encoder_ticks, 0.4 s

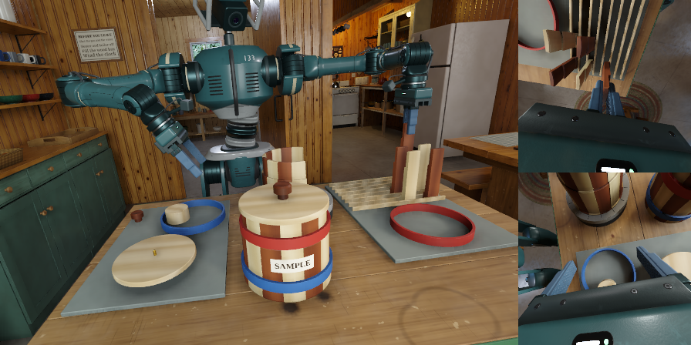R joints 86 53 -94 107 -72 58 137, 441 -118 171, 0 55 -84, 100 1 0, 110. L joints 108 89 -107 100 90 -91 -81, 376 501 193, 1 0 -100, -100 4 -1, 8. Torso joints 479. Base. Camera 1155 -17 372, -95 7 -32, 10 99 -8
3032,2647,973,3264,1230,2706,3603,110,3273,3056,835,3185,3075,1017,1125,8,479,0,0,2048

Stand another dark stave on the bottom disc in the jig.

3032,2647,973,3264,1230,2706,3602,110,3250,3000,860,3302,3094,1019,1139,0,479,0,0,2048
